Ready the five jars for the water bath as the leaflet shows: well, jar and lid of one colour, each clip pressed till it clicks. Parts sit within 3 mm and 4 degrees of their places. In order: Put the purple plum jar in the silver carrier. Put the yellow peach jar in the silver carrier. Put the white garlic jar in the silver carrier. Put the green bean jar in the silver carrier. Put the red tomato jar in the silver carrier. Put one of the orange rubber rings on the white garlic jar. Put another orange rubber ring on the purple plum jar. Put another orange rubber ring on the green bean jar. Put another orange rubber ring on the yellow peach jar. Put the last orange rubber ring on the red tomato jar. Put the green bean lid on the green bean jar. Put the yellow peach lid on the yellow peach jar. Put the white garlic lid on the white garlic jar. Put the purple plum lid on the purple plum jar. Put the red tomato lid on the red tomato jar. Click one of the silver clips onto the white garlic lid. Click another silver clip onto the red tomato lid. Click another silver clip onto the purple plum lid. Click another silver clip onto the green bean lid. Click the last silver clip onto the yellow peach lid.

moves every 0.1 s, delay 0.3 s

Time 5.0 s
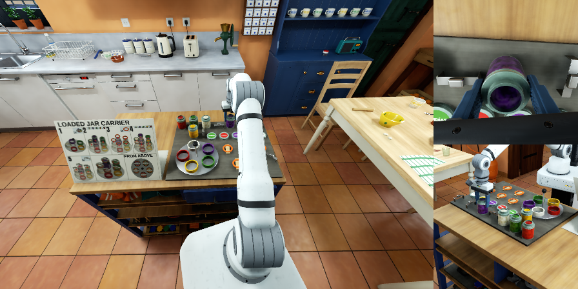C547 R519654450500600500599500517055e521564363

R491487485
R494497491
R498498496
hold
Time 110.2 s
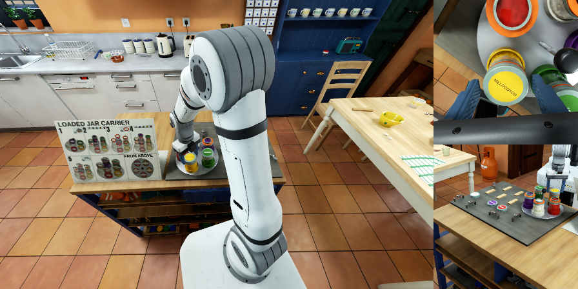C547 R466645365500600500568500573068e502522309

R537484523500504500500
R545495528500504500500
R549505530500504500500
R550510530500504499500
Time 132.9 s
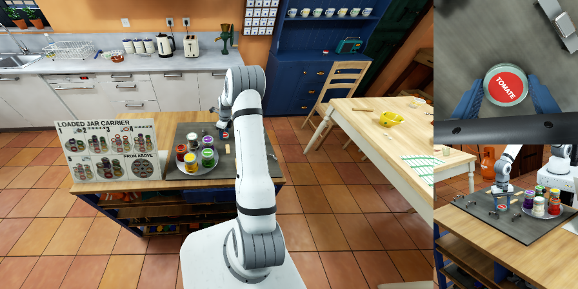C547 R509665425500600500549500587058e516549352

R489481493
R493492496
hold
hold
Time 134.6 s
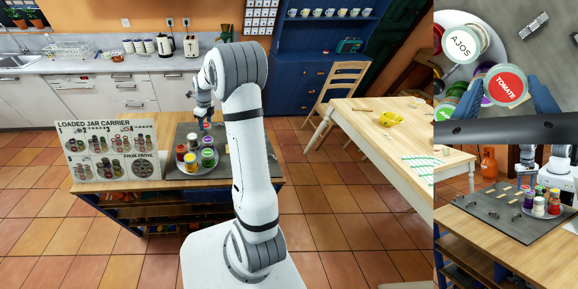C547 R481632407500600500549500587058e506530329

R459496473
R462511476
R473525484
R485534491
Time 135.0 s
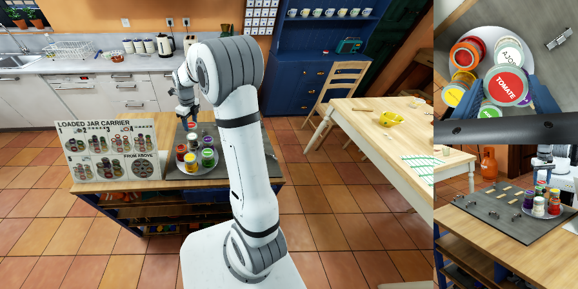C547 R464623396500600500549500587058e502527320

R495532496
R499522499
R500511499
R500503500
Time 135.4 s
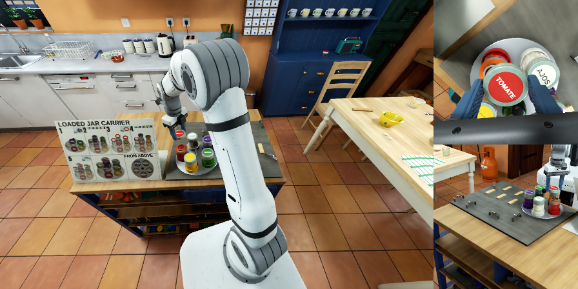C547 R453632389500600500549500587058e496529320

hold
hold
R502502493
R502505486
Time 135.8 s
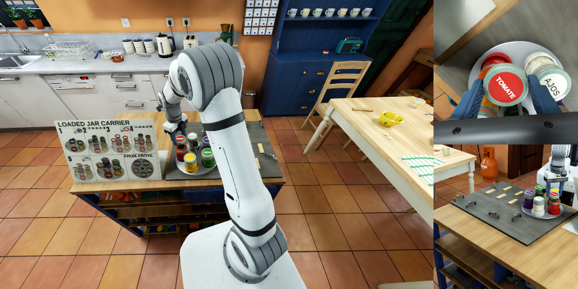C547 R452638389500600500549500587058e494530322

R502508484
R501510488
R501511494
R501510498
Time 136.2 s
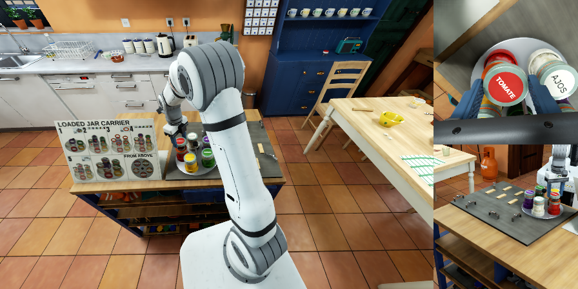C547 R453640385500600500549500587058e494529321

R500508500
R500506500
hold
hold
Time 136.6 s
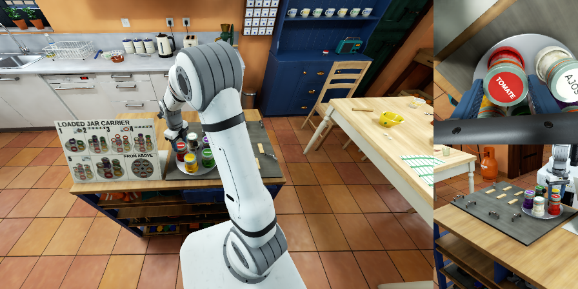C547 R453644383500600500549500587058e494529321

hold
R500500500500500500515
R500500500500500500511
hold
hold
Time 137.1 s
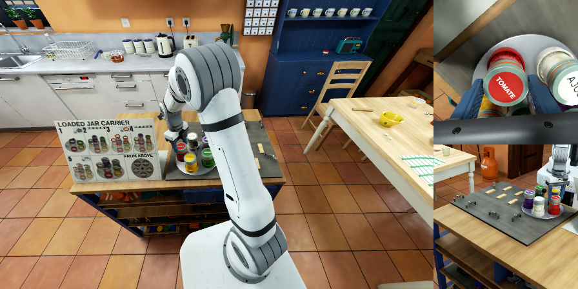C547 R453645383500600500549500587058e493530322

hold
hold
R500495500500498500500
R500487500500494500500
R503477505500491500474
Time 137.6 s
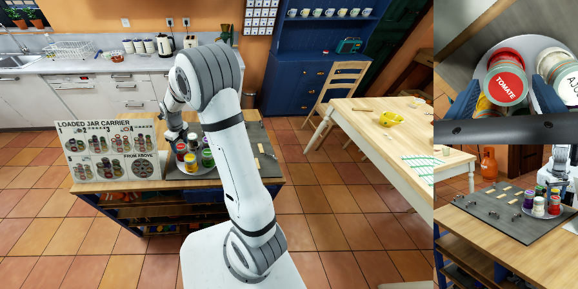C547 R453645383500600500549500587069e493530322

R508470514500490500500
R514473526500490500500
R519483537500489500500
R522494543500489499500
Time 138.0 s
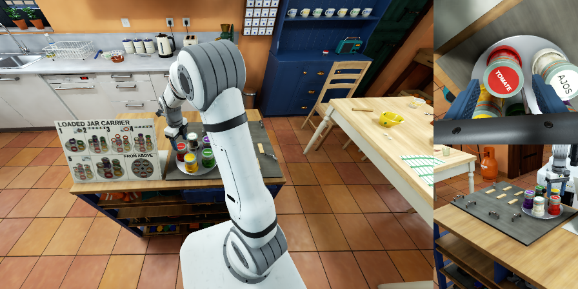C547 R454639384500600500541500591066e495529320

R523503545500490499500
R523508545500490500500
R523511545500490500500
R523514543501490500500
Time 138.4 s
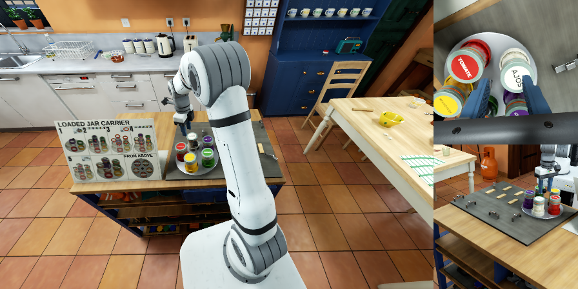C547 R462633400500600500526500596043e498530325

R522519541501490500500
R519525536501490500500
R515530529500490500500
R510530519500490500500
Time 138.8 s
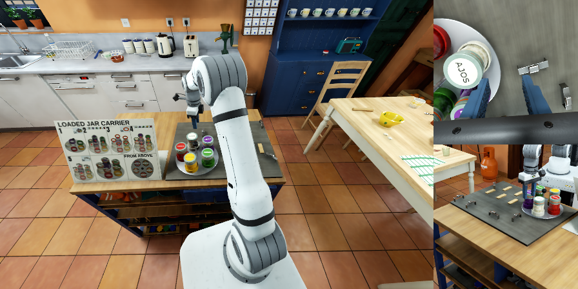C547 R471638418500600500512500599043e500539338

R505524510501490500500
R502515503501492500500
R500507500
hold
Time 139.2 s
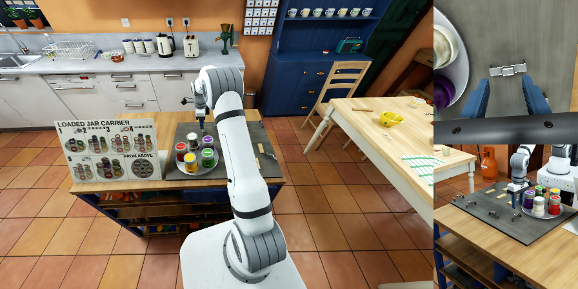C547 R477650429500600499497501600043e501549349

hold
R500499500
R500503500
R500509500
R500515499
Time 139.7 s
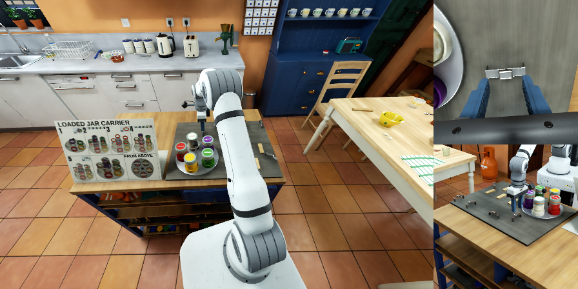C547 R477653429500600500492500600043e501551351

R500516499
R500514500
R500511500
R500508500
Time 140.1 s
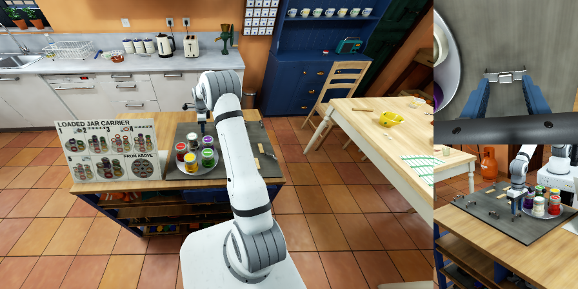C547 R477657429500600500492500600043e500553352

hold
hold
R500499500500500500468
R500500500
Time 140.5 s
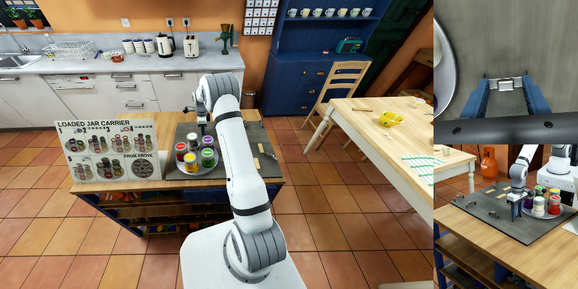C547 R477661429500600500492500600043e500555353

hold
hold
hold
hold
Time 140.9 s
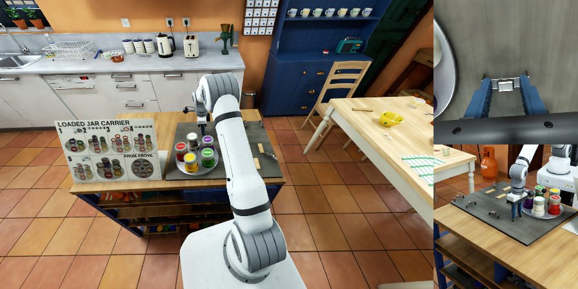C547 R477661429500600500492500600031e500555354

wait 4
R500499500
R500492500
R500483499
R500471499
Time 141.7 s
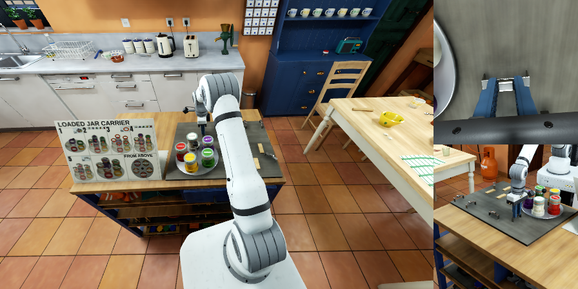C547 R477661429500600500492500600021e500555354

R500464498
R499468497
R499478496
R499489497
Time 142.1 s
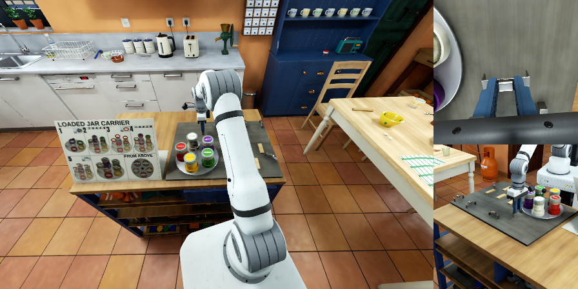C547 R477653429500600500492500600021e500552351

hold
hold
hold
R499490498500501500500
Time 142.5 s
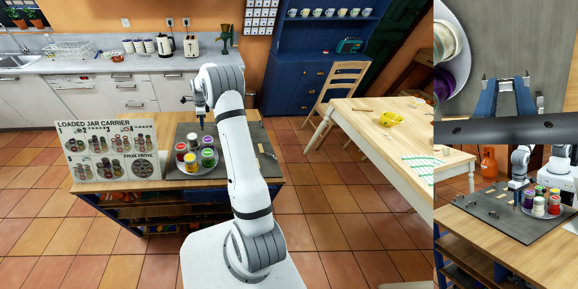C547 R477645428500600500492500600021e501548348

R498481495
R494474485501501500500
R490475475500501500500
R486480467500502500500
R484489463
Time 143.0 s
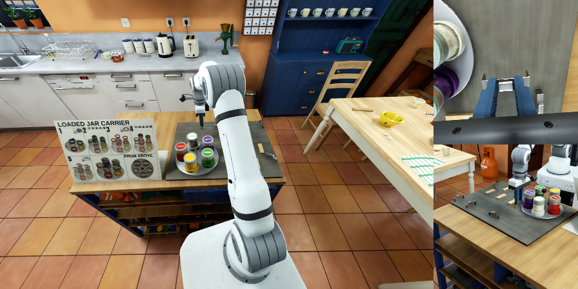C547 R476641427500600500493500600021e501546346

R484496461
R484500462499501500500
R487501469499502500500
R491501479
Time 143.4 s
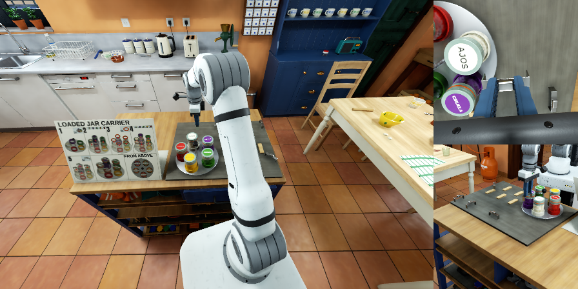C547 R471633415500600501495499600021e501537336

R495501489
hold
hold
hold
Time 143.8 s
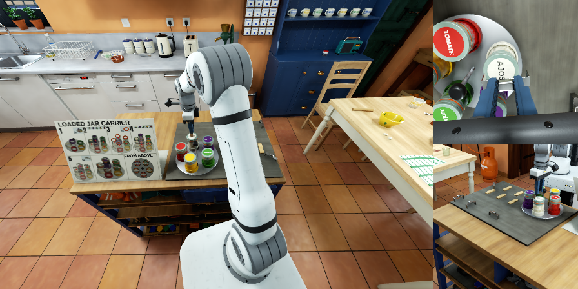C547 R465633402500600500497500600021e500531328

R501504500
R501508500
R501510500
R500509500
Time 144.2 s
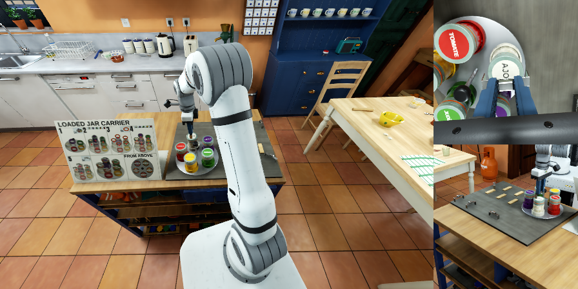C547 R465634401500600500497500600021e499531327

R500509500
R500510500
R500510500
R500509500
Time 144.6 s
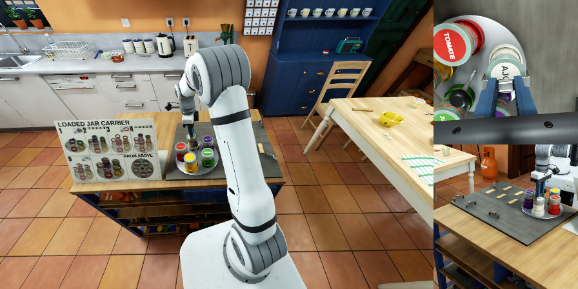C547 R465638401500600500497500600021e499532328

R500507499
R500505499
R500504499
R500503500500500500500
